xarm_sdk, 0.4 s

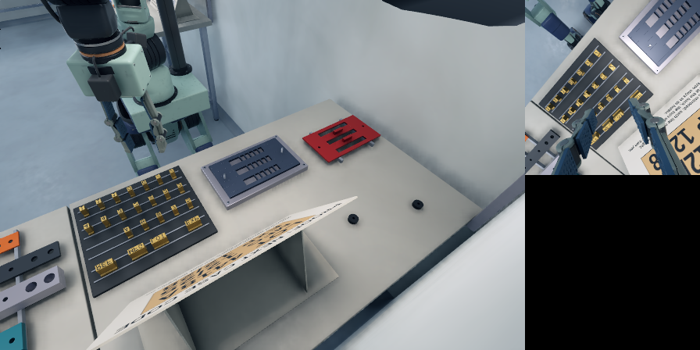R 448 -118 245, -1 0 -100, 53 85 0, 54. Base. Camera 920 -140 618, -54 36 -76, 54 84 1
arm.set_servo_cartesian([448.4, -117.6, 244.5, -179.8, -0.4, 147.9])
arm.set_gripper_position(332)
base.move(0.0, 0.0, 0.0)

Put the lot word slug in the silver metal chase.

arm.set_servo_cartesian([488.1, -147.1, 168.7, -180.3, 0.1, 124.5])
arm.set_gripper_position(160)
